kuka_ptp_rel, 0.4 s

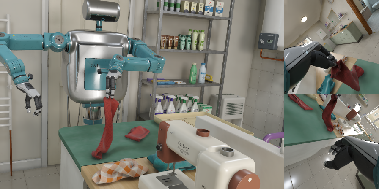R joints 27 90 -43 108 96 -36 -21, 407 -414 1002, 0 0 -100, 84 53 0, 35, tips 15 22 124, 21 72 126, 4 72 126. L joints 79 8 -84 88 20 -60 68, 573 -104 1108, 39 -18 -90, -82 38 -43, 0, tips 14 -41 125, 22 -49 125, 2 -48 125. Torso joints 403. Base. Camera 1829 -558 1417, -88 43 -21, 43 90 7

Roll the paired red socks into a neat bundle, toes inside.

R: PTP_REL {A1 0.01, A2 0.08, A3 0.01, A4 0.07, A5 0.05, A6 0.01, A7 0.01}
R: GRIP(35.4)
L: PTP_REL {A1 -2.54, A2 3.08, A3 -2.95, A4 7.22, A5 -0.21, A6 -4.19, A7 2.73}
